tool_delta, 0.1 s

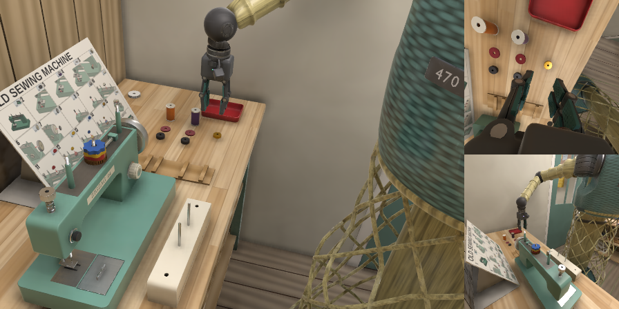R -3 568 1048, -1 100 0, 98 1 -22, 42. Base. Camera 694, 5 58 81, 100 -9 0

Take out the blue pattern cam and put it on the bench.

R468479471499500500503 B500500500
